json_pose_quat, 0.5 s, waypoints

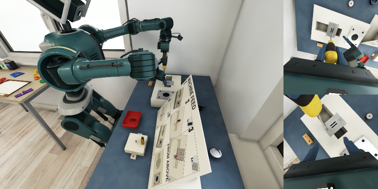R 482 21 100, 37 34 -86, 67 -74 0, 80. L 520 63 228, 0 0 -100, -29 -96 0, 29. Base. Camera 316 -705 577, 4 79 -62, 99 -10 -7
{"right": {"position": [0.482, 0.021, 0.100], "rotation": [0.095, -0.901, -0.348, -0.243], "gripper": 0.080}, "left": {"position": [0.520, 0.063, 0.228], "rotation": [0.001, -0.989, 0.146, -0.001], "gripper": 0.029}, "base": [0.000, 0.000, 0.000]}

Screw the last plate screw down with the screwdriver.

{"right": {"position": [0.482, 0.021, 0.099]}, "left": {"rotation": [0.001, -0.897, -0.442, 0.000], "gripper": 0.000}}
